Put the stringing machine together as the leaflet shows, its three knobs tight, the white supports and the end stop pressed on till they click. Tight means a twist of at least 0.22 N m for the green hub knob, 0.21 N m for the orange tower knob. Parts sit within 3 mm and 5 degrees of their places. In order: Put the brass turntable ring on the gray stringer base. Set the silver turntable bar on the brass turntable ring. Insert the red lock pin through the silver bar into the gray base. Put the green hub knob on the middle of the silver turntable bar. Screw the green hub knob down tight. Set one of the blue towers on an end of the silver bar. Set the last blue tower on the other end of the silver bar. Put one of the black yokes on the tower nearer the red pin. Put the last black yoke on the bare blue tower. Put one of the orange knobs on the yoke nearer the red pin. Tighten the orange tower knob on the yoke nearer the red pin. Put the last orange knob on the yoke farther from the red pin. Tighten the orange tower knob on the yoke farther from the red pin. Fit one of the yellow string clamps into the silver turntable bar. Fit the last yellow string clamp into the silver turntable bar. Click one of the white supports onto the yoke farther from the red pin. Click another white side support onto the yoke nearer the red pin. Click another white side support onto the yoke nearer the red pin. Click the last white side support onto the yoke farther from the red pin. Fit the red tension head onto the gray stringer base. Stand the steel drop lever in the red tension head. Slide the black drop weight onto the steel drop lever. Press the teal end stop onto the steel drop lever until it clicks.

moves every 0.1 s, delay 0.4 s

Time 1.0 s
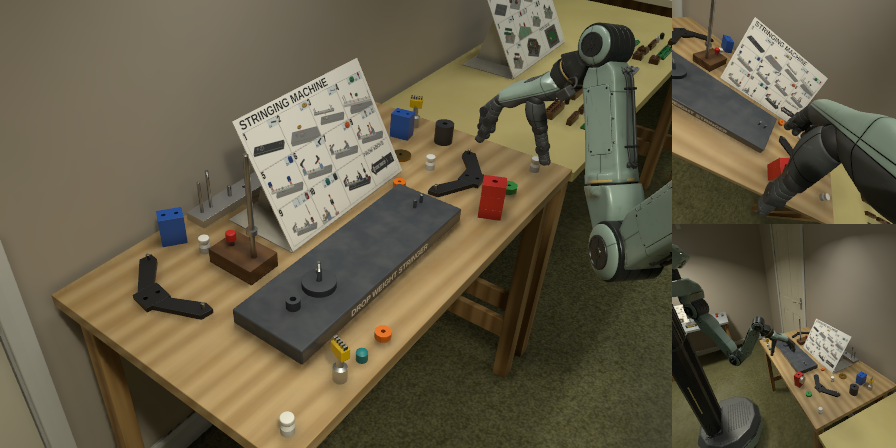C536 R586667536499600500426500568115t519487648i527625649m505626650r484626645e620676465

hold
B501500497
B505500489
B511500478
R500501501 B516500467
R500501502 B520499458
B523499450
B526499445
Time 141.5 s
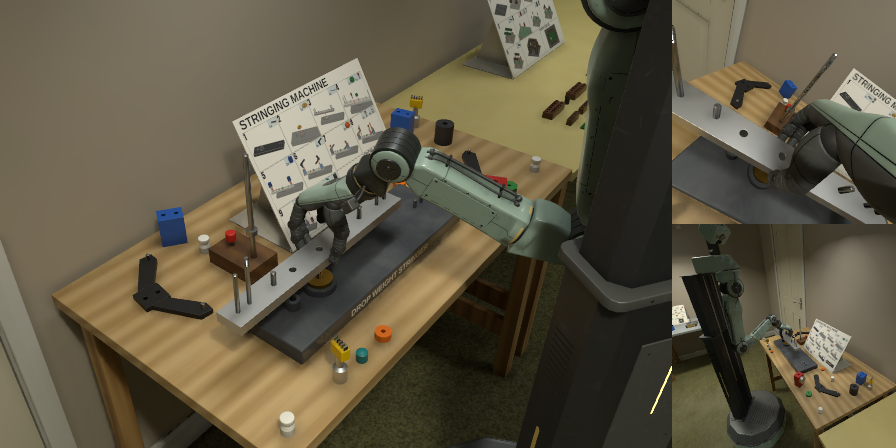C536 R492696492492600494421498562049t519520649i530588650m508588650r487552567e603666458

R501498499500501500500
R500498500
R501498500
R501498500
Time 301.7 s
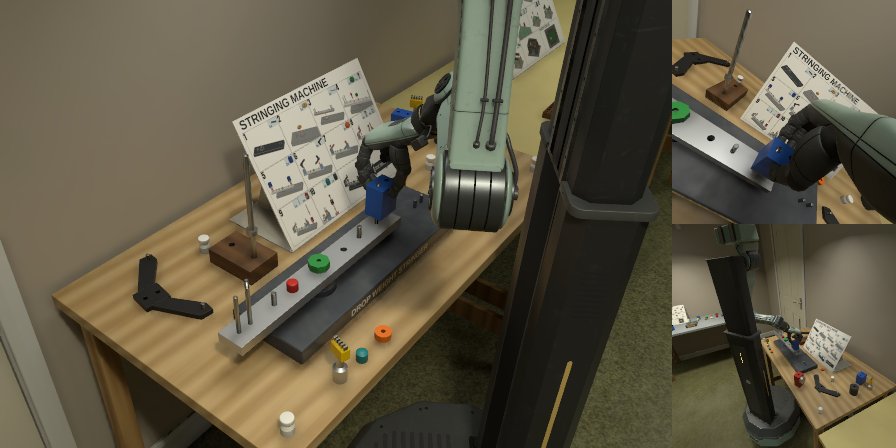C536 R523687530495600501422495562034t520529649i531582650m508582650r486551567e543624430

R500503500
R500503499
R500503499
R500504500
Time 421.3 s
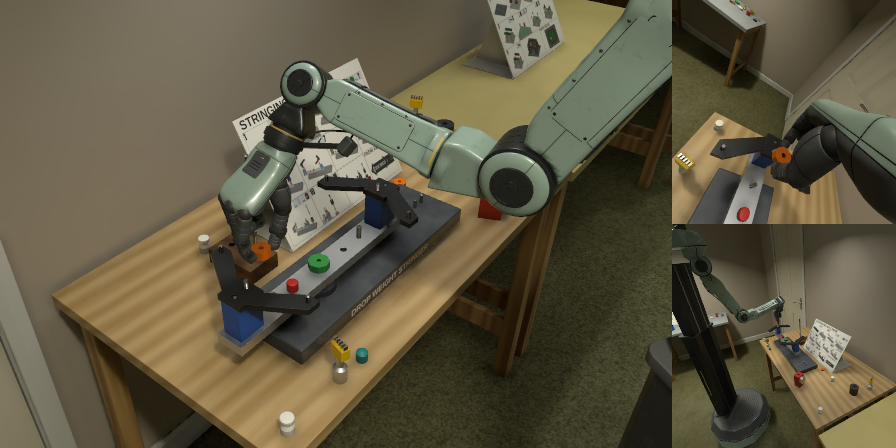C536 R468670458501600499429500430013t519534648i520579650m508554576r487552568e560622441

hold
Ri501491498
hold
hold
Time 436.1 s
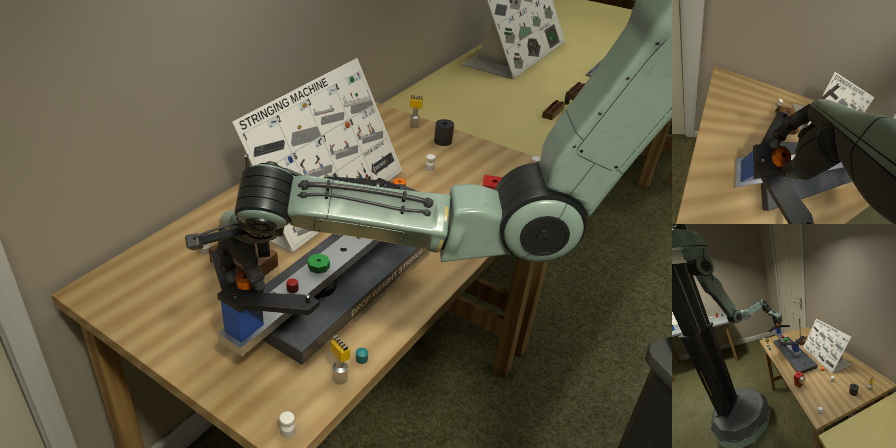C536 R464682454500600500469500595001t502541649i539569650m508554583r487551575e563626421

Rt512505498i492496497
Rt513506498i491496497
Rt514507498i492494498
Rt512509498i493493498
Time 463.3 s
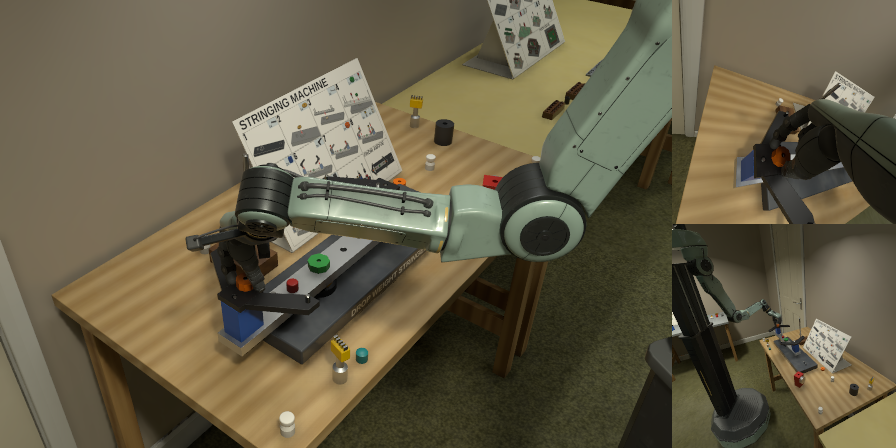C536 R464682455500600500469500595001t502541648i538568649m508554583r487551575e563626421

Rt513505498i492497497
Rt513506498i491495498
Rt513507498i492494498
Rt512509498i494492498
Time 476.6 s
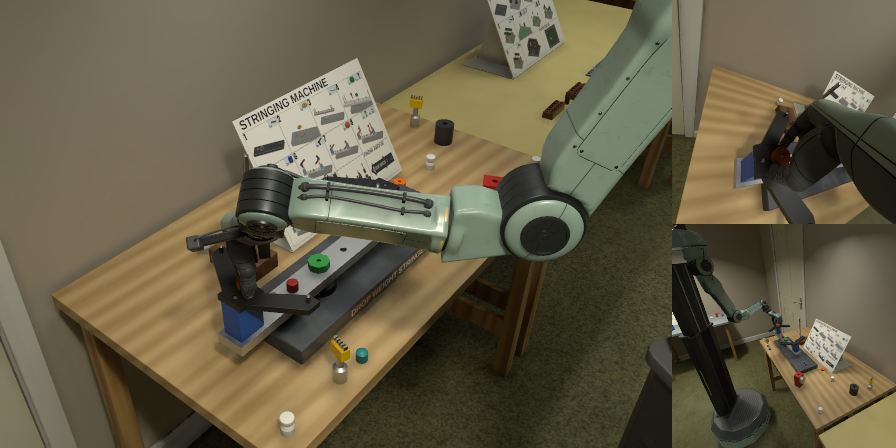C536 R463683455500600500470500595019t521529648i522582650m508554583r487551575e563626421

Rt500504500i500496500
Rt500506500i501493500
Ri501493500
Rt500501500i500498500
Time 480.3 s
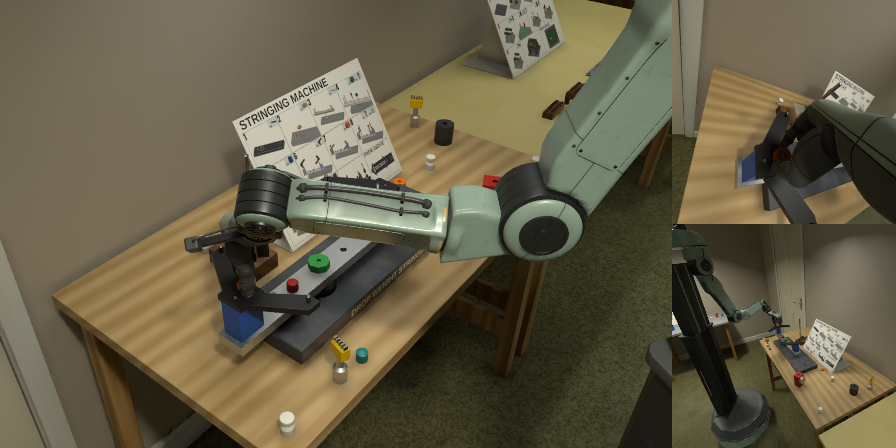C536 R463683454499600500470500595013t519534649i521577650m508555574r487552567e563626421

Rr500499501
R501499500500502500500
R501499500500504500500
R501500500500504500500
R501500500500504500500t503517496
R501499500500504500500t503521494i503480493
R501499500500503500500t504524493i504476492
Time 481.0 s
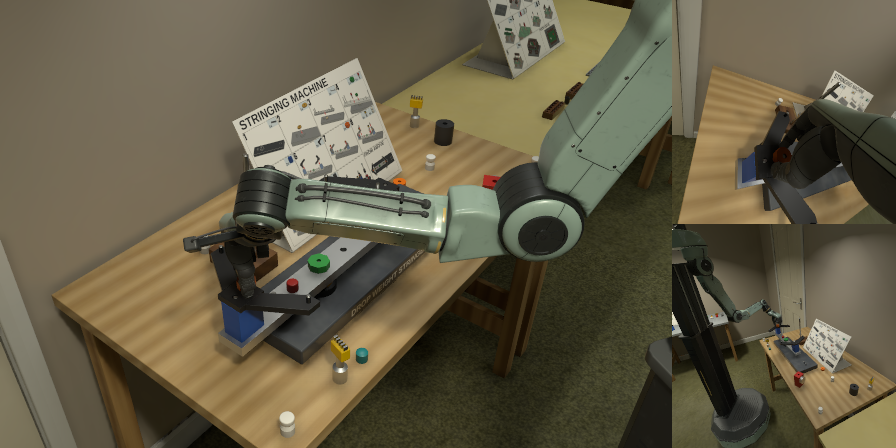C536 R463683454499600500471499596013t519533648i521577650m508555575r487552567e563625421

R501500500500502499500t505528491i505473490
R501499500499502499500t506531489i505470488
R500499500499502500500i503471488
Rt504523493i501478492m500500499r500501499
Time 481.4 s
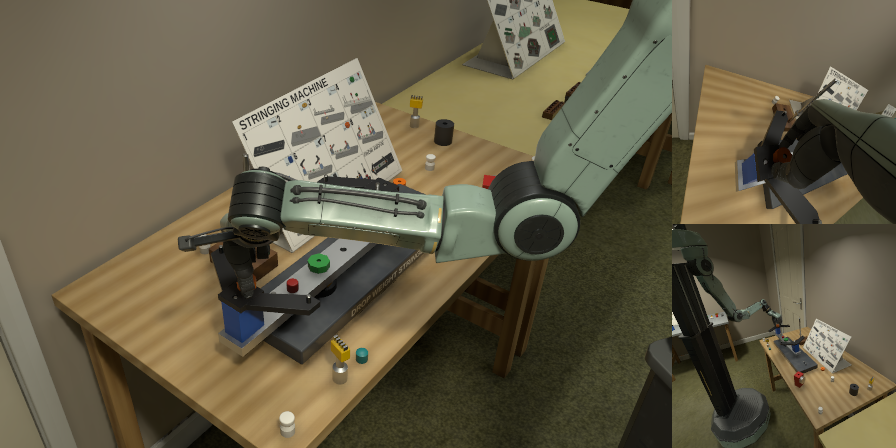C536 R463683454499600501477499597013t518534648i521577650m508555575r487551567e561625420

R501500500500501500500t504518495i502483494
R502499500500502500500t505522493i503479493
Rt506526492i504476491m500500501
R500500500500500500500t506529490i505472489
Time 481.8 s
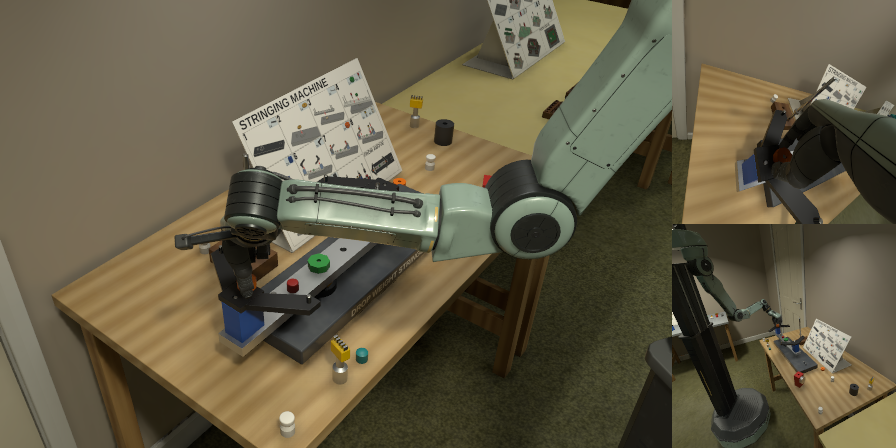C536 R463683454500600500479500598012t518534648i521576650m508555575r487552567e560624421

Rr500499501
R501499500
hold
hold
Rt506528491i504474490
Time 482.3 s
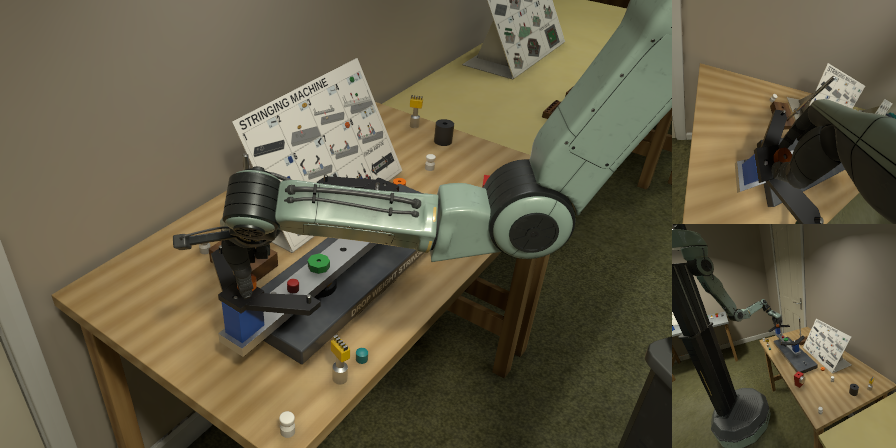C536 R463683454499600500480500598012t518534648i521576650m508555575r487552566e560624420

Rt503514497i502487497
Rt500500499i501500500
Rt500499500i500501500
hold
Rt501500500i499500500
Rt501499500i500501500
Rt500495500i499505500m500499501r500499501
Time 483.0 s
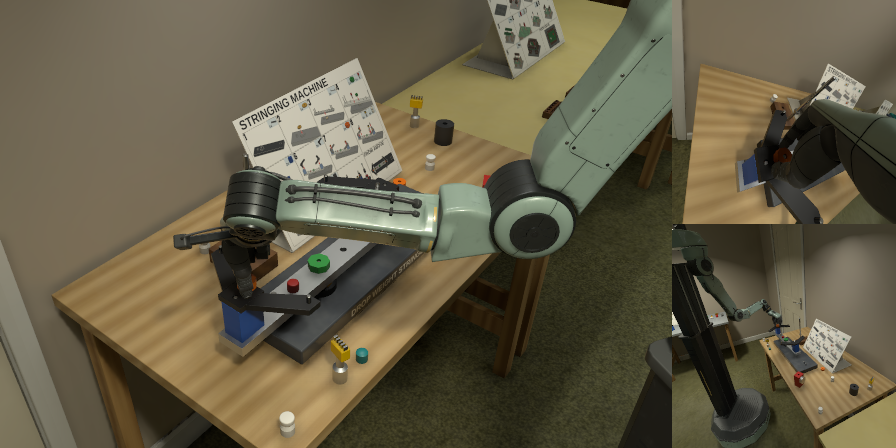C536 R463683454499600500480500598013t518533648i521577650m508555575r487551567e560624420

Rt501492500i499510499m500499506r500498506
Rm500499507r500497508
Rm500500507r500498508
Ri500501500m499500507r500500506
Rm499499506r500500504
Rm500499504
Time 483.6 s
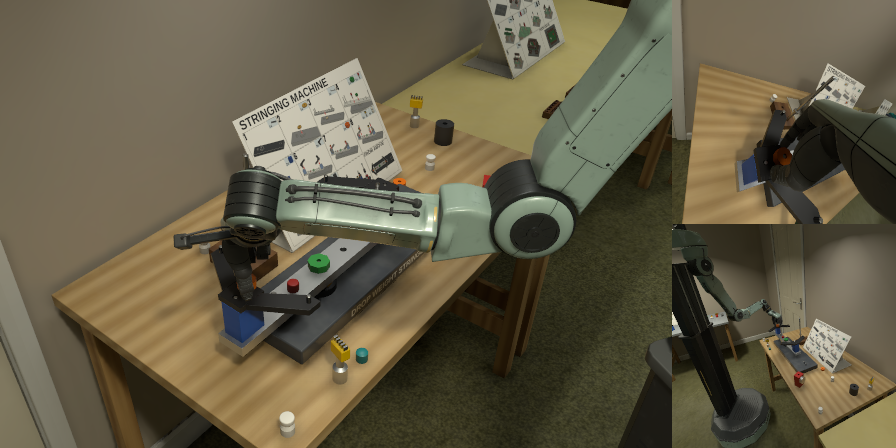C536 R463683454499600500480500598022t518527649i520584650m508554577r487550570e560624421

Rm500500502
hold
Rm500500501
hold
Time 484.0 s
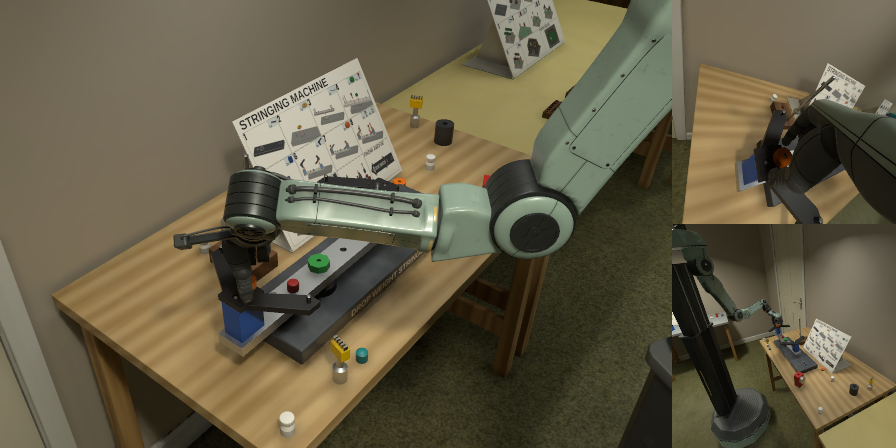C536 R463683454499600500480500598028t519524648i520589649m508552588r487548579e560624421

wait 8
R500500500500499500500
hold
R500500500500498500500
R500500500500498500500
R500500501500498500500
R500500501500498500500
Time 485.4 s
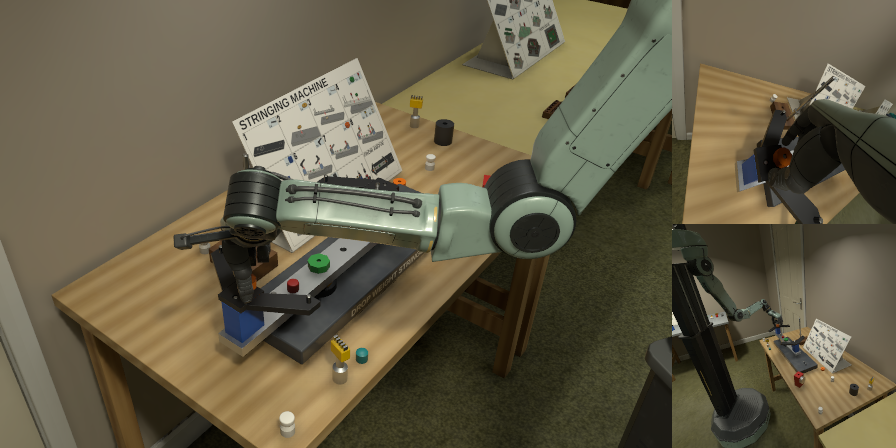C536 R463683454499600500480500598028t519524648i520589649m508552589r487548579e560624421

R501500500500498500500
R501500500500498500500
R500500500500498500500
hold
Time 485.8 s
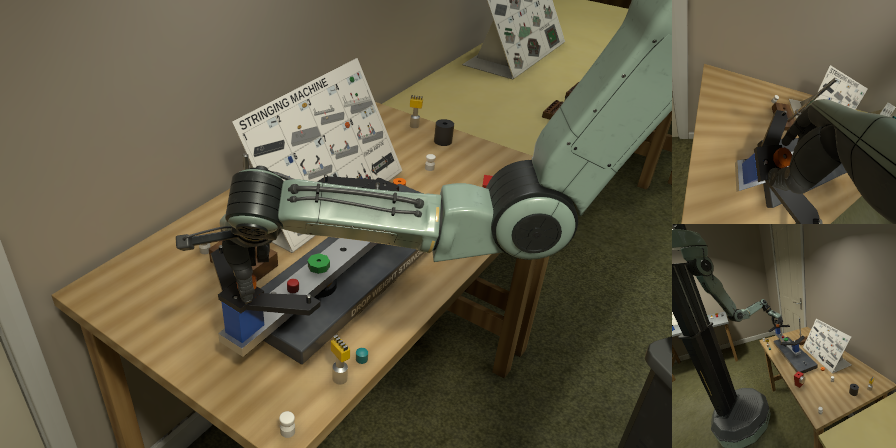C536 R463683454500600500477500597028t519524648i520589649m508552589r487548579e561625421

R500499500500498500500
hold
hold
hold
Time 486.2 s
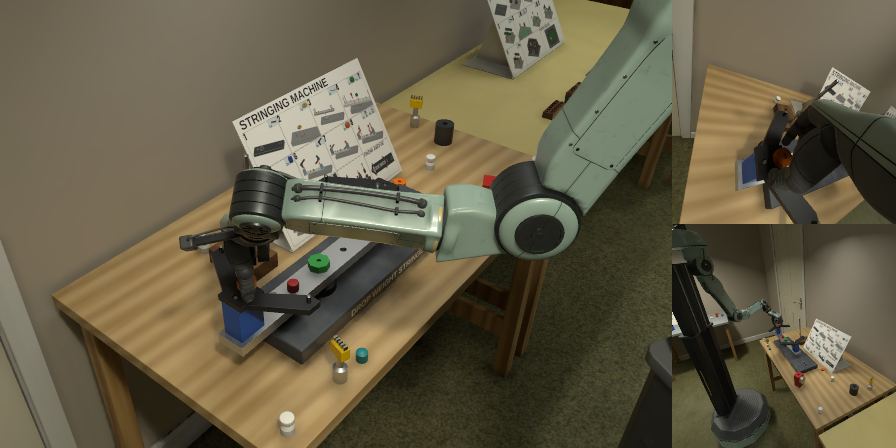C536 R463683454500600500474500597028t519524648i520589649m508552589r487548579e561625421

R501500499
R501500499500501501500
R502500500
R502499501500501500500
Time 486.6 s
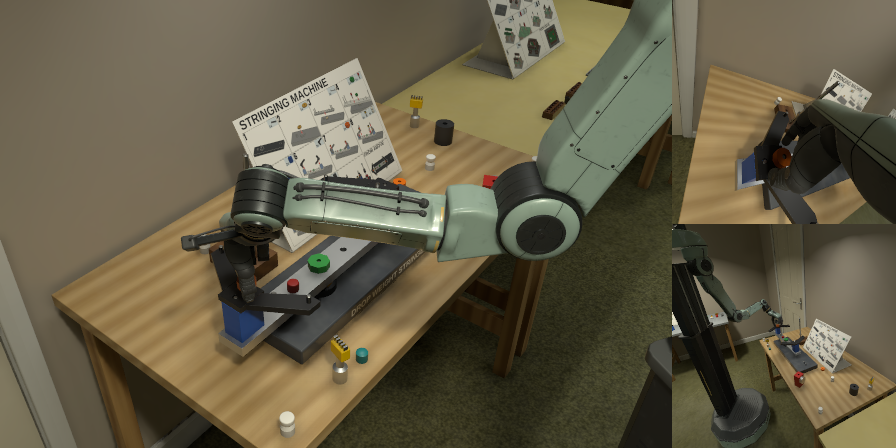C536 R463683454500600500472500596028t519524648i520589649m508552589r487548579e562625421

R502500501
R501500500
hold
hold
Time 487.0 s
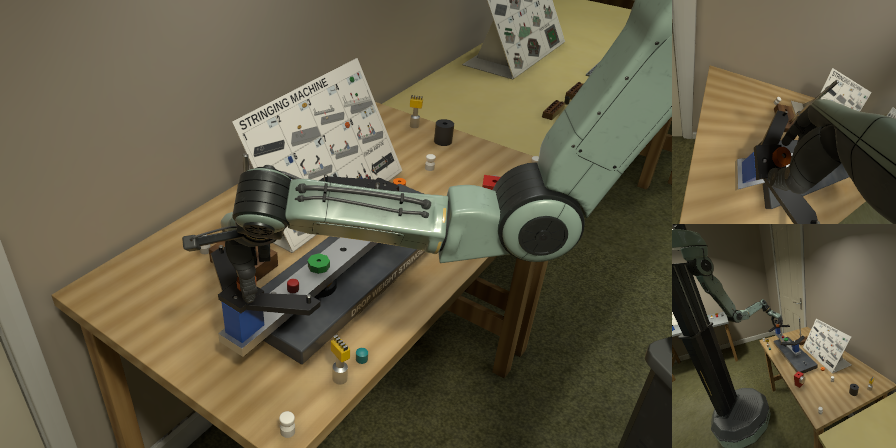C536 R464683454499600500474500596028t519524648i520589649m508552589r487548579e563625421

Rt500501500
Rt500505500i500497500
hold
Rt500504500i500497500
Rt500503500i500497500
Rt500503500
Rt500503500i500497500
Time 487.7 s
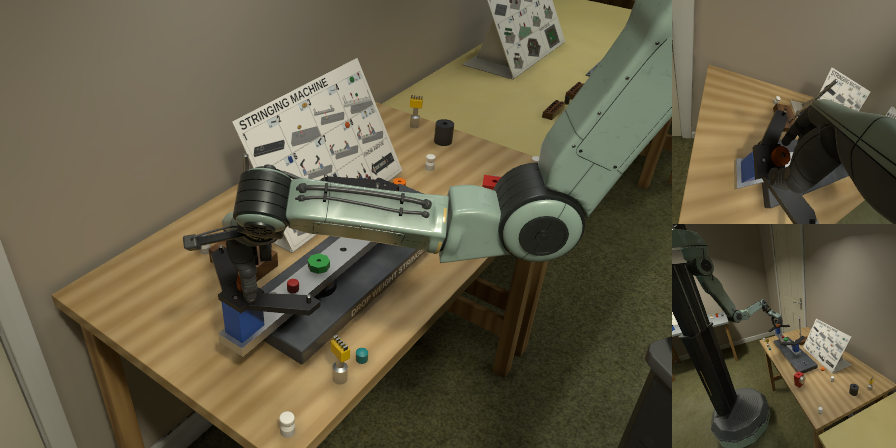C536 R464683454499600500474500597026t519525648i520588649m508552589r487548579e563625421

Rt500504500i500497500
Ri500497500
Rt500499500i500497500
Ri500497500
Ri500497500
Rt500501500i500501500
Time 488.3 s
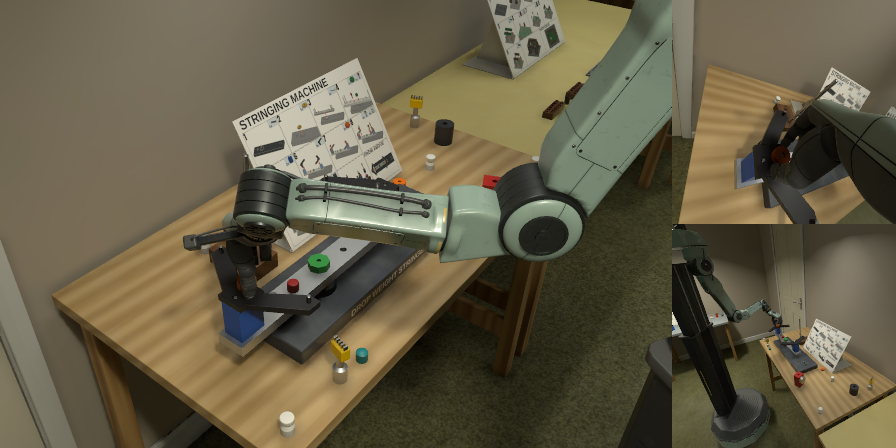C536 R464683454499600500474500597016t520532649i520582650m508552589r487548579e563625421

Rt501511498i501491498m500500498r500500499
Rt502521495i503481495m500500496r500500496
Rt503528491i504475491
Rt502526491m500500496r500500496
Rt502527491i504475491m500500496r500500497
Ri504475492m500500496r500500497
Rt501520494i502481495m500500496r500501497
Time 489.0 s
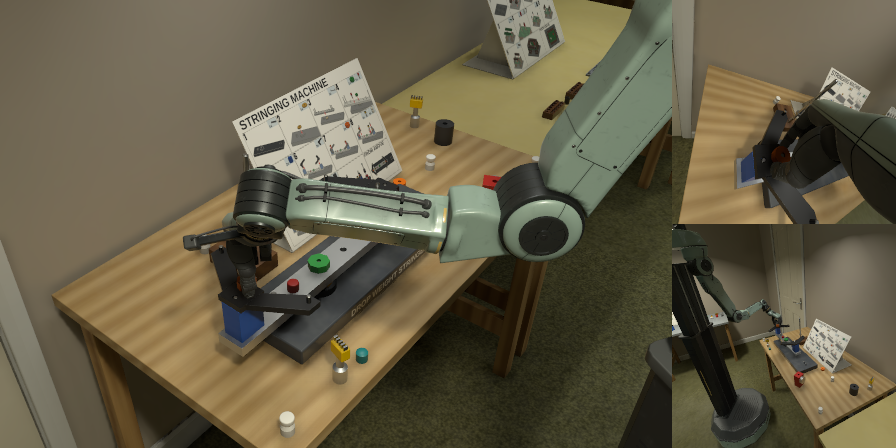C536 R464683454499600500474500597012t520534648i521579649m508552586r487548577e563625421

Rt501512497i501489497m500500496r500501497
Rt500511497i501489497m500500496r500501497
Rr500501497
Rm500501498
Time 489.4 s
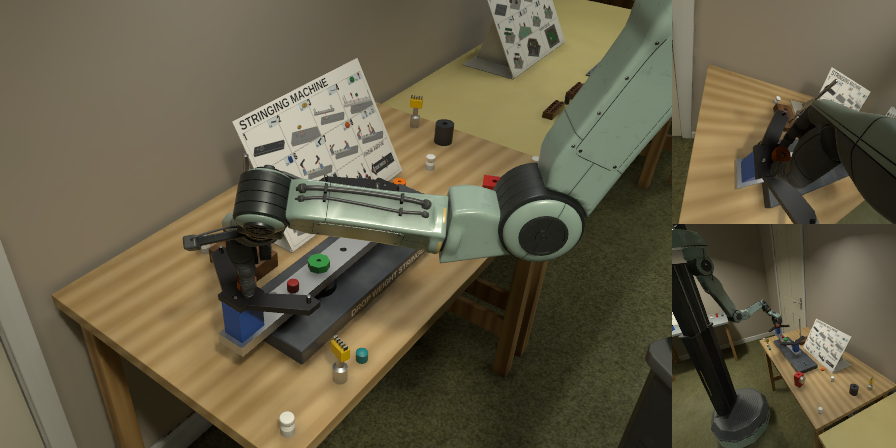C536 R464683454499600500474500597012t520534648i521579649m508552581r487548573e563625421

hold
Rm500501499r500502499
hold
hold
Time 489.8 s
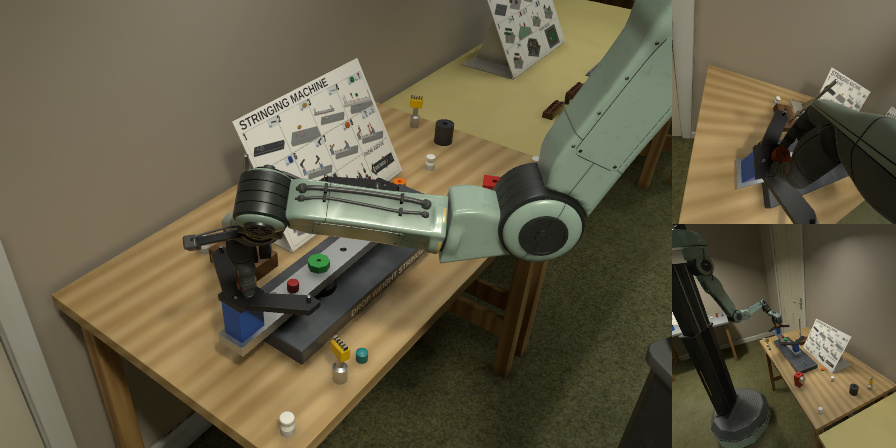C536 R464683454499600500474500597013t520534648i520579650m508552577r487550569e563625421

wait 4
R501500500500502500500
R501499500500505500500
R501499500500506500500
R501499500500505500500t501515496i502486496
R501499500500505500500t502518495i503483495
R501499500500506500500t502519495i503482495
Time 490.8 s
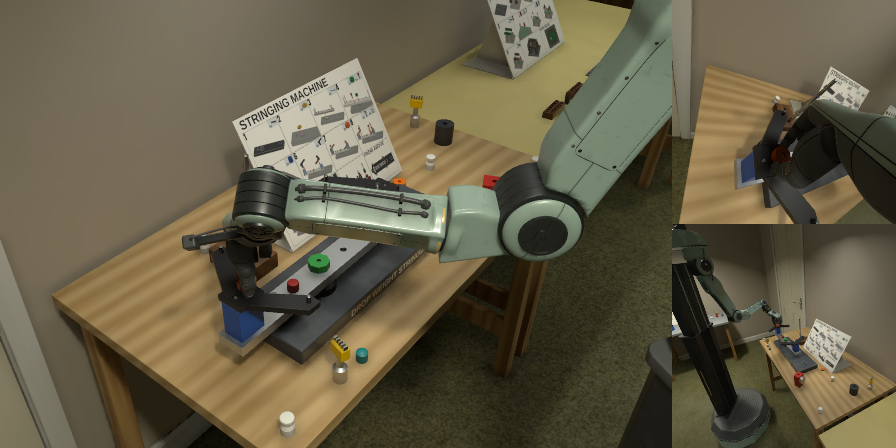C536 R464683454499600500476500597013t520534648i520579650m508554576r487552567e563625421

R501499500500506500500t503522494i503479494
R501499500500506500500t503525492i503477492
R501499500500505500500t504527491i503475491
R501499500500505500500i504475491
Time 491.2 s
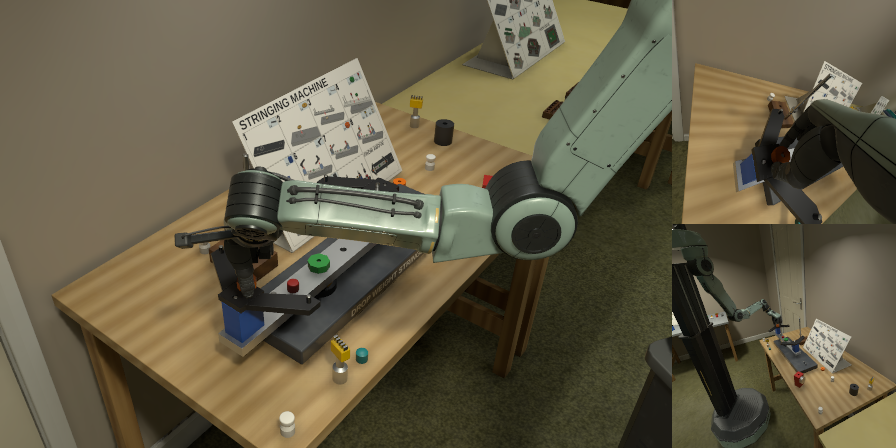C536 R464683454499600500484500599013t519534648i521579649m508554576r487552567e560625420

R501499500500506500500
R501499500500506499500
R501499500500505499500
R501499500500506500500t507526491
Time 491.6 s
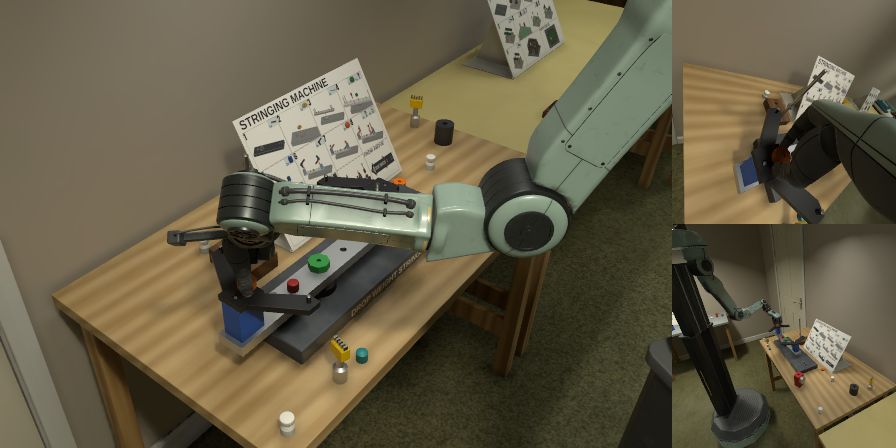C536 R464683454499600500492499600012t517535648i521578649m508554576r487552567e558623420

R501499500500506500500
R501499500500505500500
R501500500500506500500
R501500500499506500500t509526492
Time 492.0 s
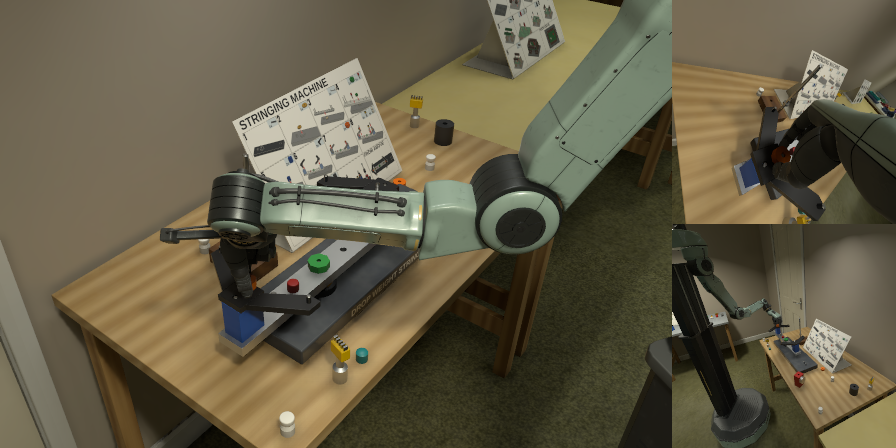C536 R464683454499600501501499600012t516535648i522578649m508554576r487552567e555622420

R501499500499504500500
R501499500500503500500t511526492i502476492
hold
R501500500500502500500
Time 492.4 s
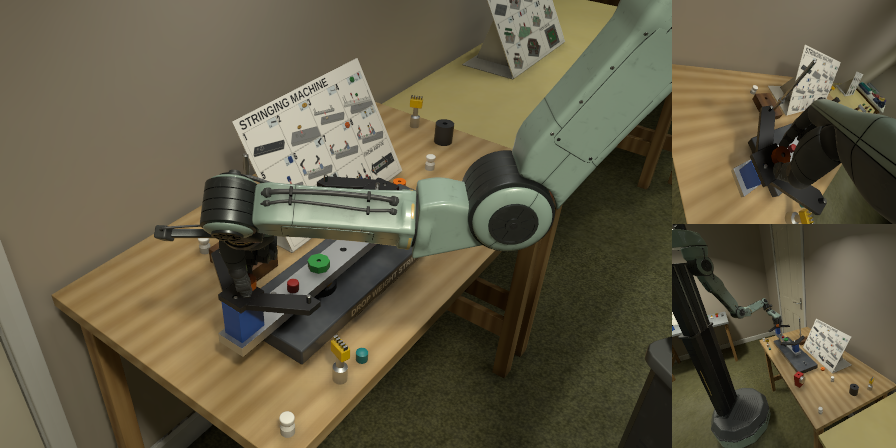C536 R464683454499600501509499600011t515535648i522578649m508554576r487552567e553621420

R501500500500503500500
Rt512527491i503477492
R500499500500503500500
hold
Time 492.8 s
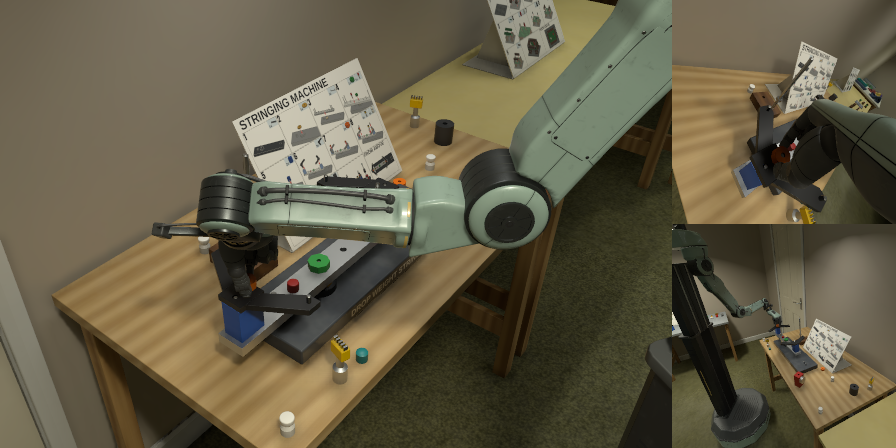C536 R464683454499600501512500599011t516535648i521578649m508554576r487552567e551620420

R500500500500499500500
hold
hold
Rt513527491
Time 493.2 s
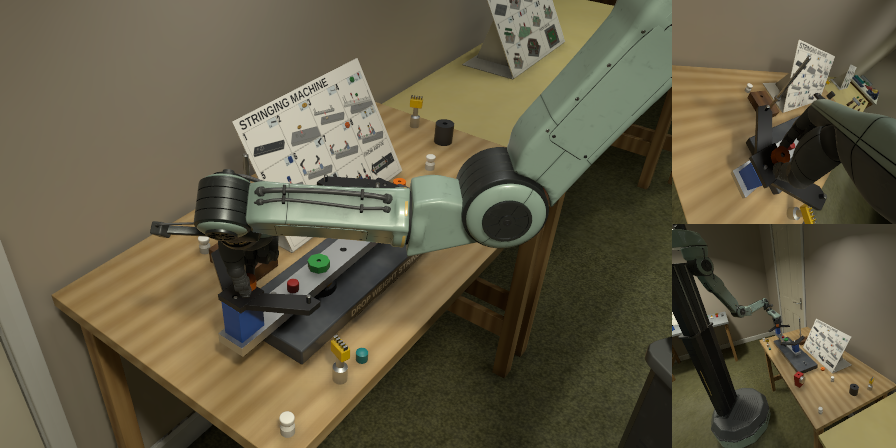C536 R464683455499600501516499599011t516535648i521577649m508554576r487552567e550620420

hold
Rt510521494i502483495
Rt503507499i501494499
Rt499500500i500501500
Rt500499500
hold
Rt501499500i499500500
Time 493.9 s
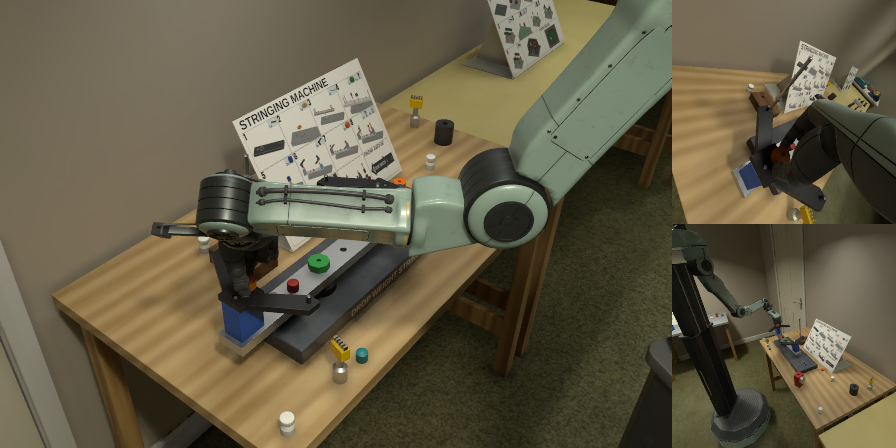C536 R464683455499600501514499599012t517534648i521578649m508554576r487552567e551620420

Rt501498500i500502500
Rt501492500i499508500m500499504r500498503
Rt502491500i499510500m500498508r500497507
Rt502494500i499506500m500498509r500497508
Rt502498500i500501500m500500508r500499507
Rm500501505r500500505
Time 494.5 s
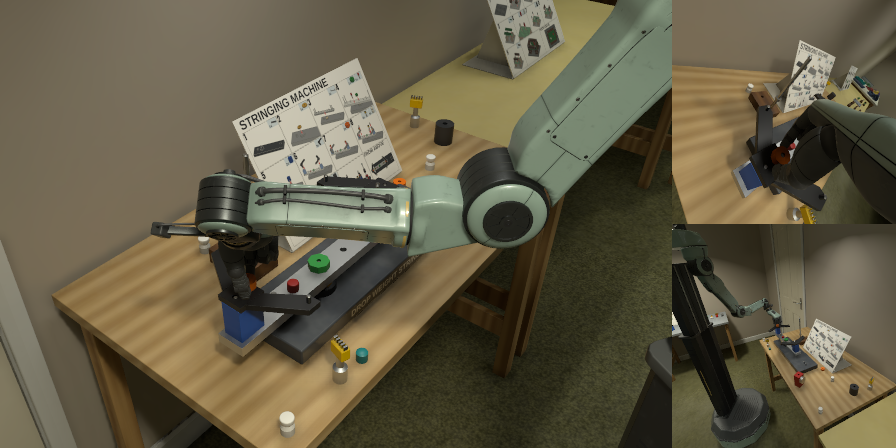C536 R464683455499600501514499599016t516532648i520580650m508554576r487552567e551620420

Rm500500503
Rm500501502r500500502
hold
hold
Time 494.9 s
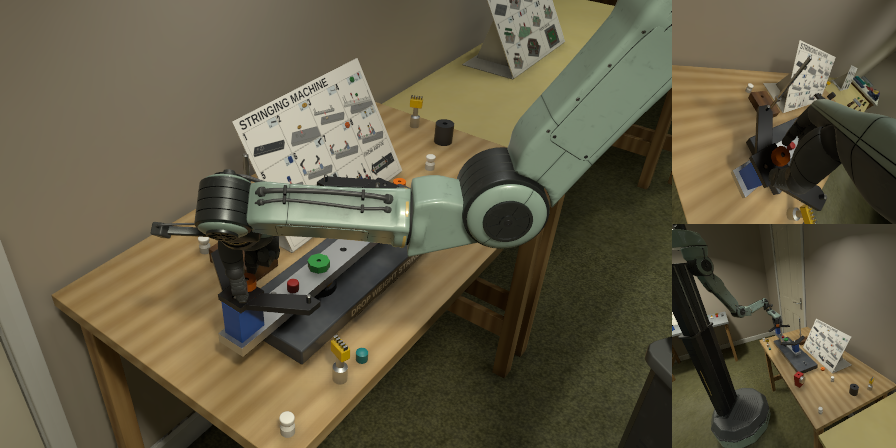C536 R464683455499600501514499599027t518524648i519589650m508551586r487548576e551620420

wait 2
R500495500
R501490500
R502484502
R504479506500501500500
R509478515500502500500
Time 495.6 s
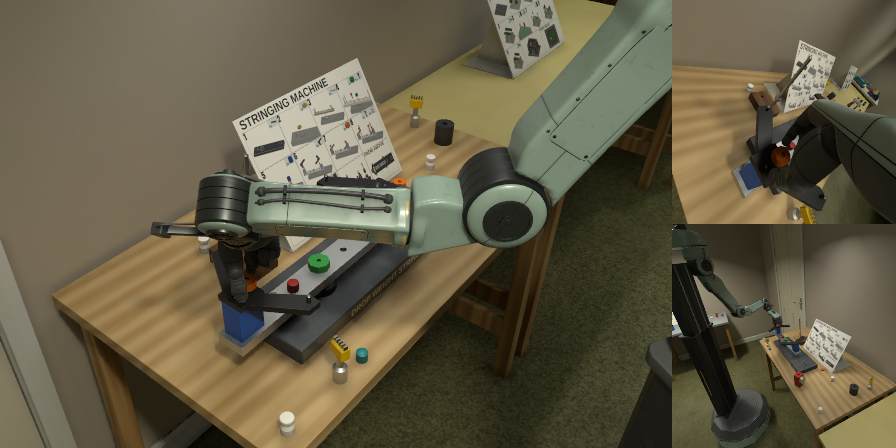C536 R464683455499600501514499599028t519523648i520589650m508553589r487549580e551620420

R514481524500503499500
R518486533500504499500
R520490538500504499500
R523494542500504499500
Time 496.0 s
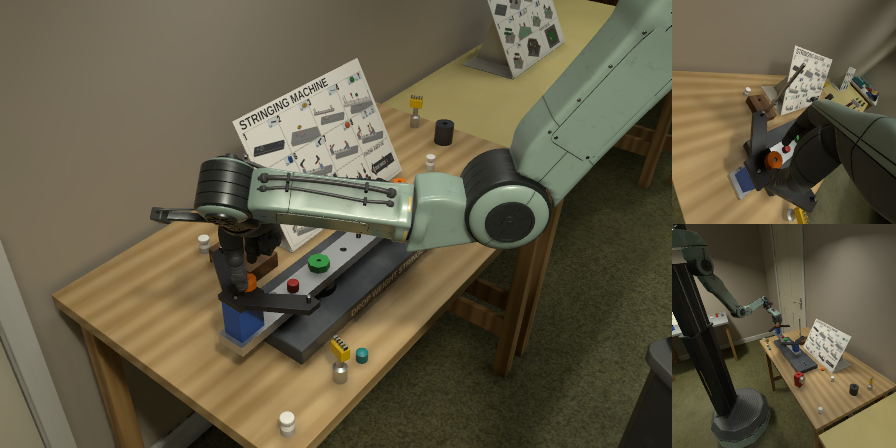C536 R465676456498600501515499599028t519523648i520589650m508553589r487549580e552620420

R524494543501505500500
R524493543501505500500
R525493543501505499500
R525494543501505499500
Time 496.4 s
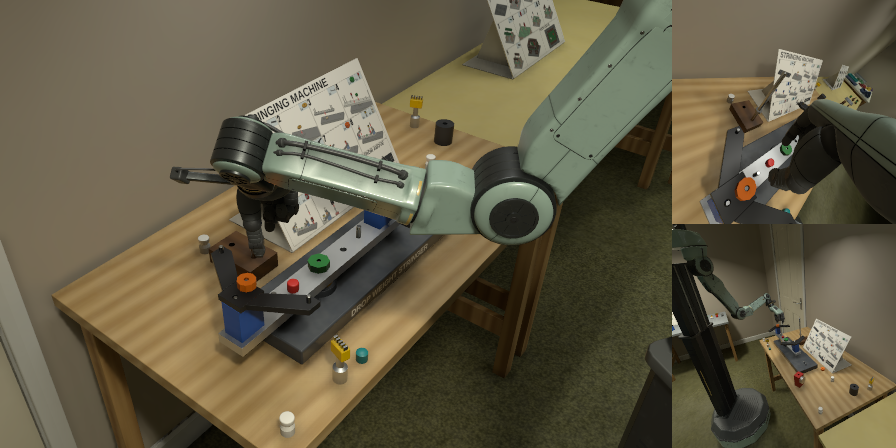C536 R472669469499600501520500598028t519523648i520588650m508553589r487549580e556622425

R525495543501505499500
R525495543501505499500
R524495542501504500500
R524495542501504500500
